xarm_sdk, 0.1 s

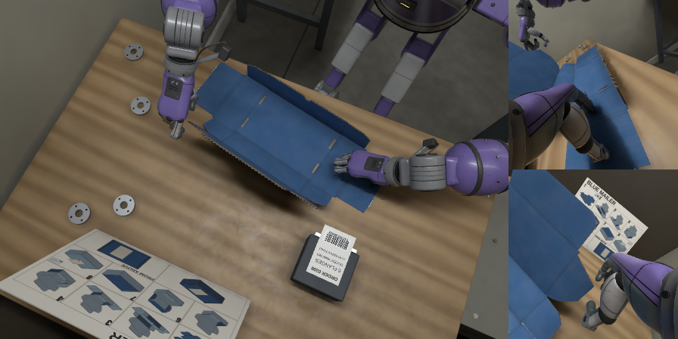R 606 -250 953, 0 0 -100, 97 25 0, 27, tips 16 18 107, 16 76 108, 6 44 75, -10 40 66. L 435 132 816, 0 -2 -100, -19 98 -2, 74, tips 14 3 124, 21 -84 125, 4 -87 125, -12 -83 122. Base. Camera 818 95 1792, -23 -17 -96, -58 82 -1
right.set_servo_cartesian([605.8, -250.1, 953.0, -179.9, -0.1, 104.5])
right.set_gripper_position(241)
right.move_thumb(15.7, 17.8, 106.6)
right.move_index(16.2, 76.3, 107.8)
right.move_middle(6.4, 43.7, 74.7)
right.move_ring(-9.8, 40.2, 65.9)
left.set_servo_cartesian([435.3, 132.2, 816.5, -178.7, 0.0, -169.1])
left.set_gripper_position(655)
left.move_thumb(14.1, 3.4, 123.7)
left.move_index(20.8, -84.4, 125.5)
left.move_middle(4.4, -86.7, 125.2)
left.move_ring(-12.4, -83.1, 122.1)
base.move(0.0, 0.0, 0.0)

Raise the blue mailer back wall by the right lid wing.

right.set_servo_cartesian([607.2, -250.0, 952.0, -179.8, -0.1, 104.5])
right.set_gripper_position(240)
right.move_thumb(15.7, 17.7, 106.6)
right.move_index(16.2, 76.2, 107.8)
right.move_middle(6.3, 43.9, 74.1)
right.move_ring(-9.8, 40.2, 66.0)
left.set_servo_cartesian([433.5, 131.1, 802.1, -178.4, -0.6, -169.3])
left.set_gripper_position(360)
left.move_thumb(16.1, -25.6, 121.7)
left.move_index(20.8, -79.4, 124.5)
left.move_middle(3.4, -79.7, 125.2)
left.move_ring(-12.5, -83.5, 122.0)
